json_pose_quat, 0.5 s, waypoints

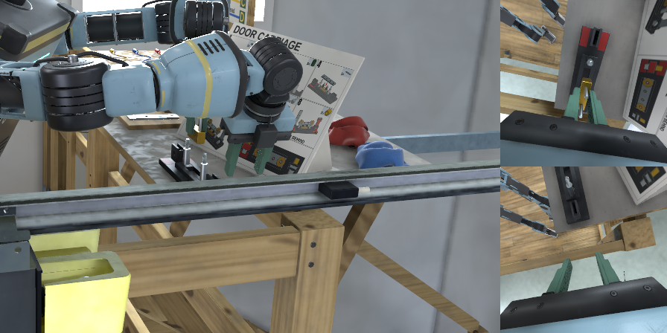R 595 -198 108, -18 33 -93, 88 48 0, 45. L 483 -2 115, 0 1 -100, 88 48 0, 15. Base. Camera 674 -1553 555, -5 95 -31, 99 8 8
{"right": {"position": [0.595, -0.198, 0.108], "rotation": [0.165, -0.500, -0.845, -0.098], "gripper": 0.045}, "left": {"position": [0.483, -0.002, 0.115], "rotation": [0.002, -0.509, -0.861, -0.002], "gripper": 0.015}, "base": [0.000, 0.000, 0.000]}

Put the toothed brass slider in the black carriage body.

{"right": {"position": [0.594, -0.198, 0.108]}, "left": {"position": [0.483, 0.000, 0.093], "rotation": [0.001, -0.509, -0.861, -0.001], "gripper": 0.000}}
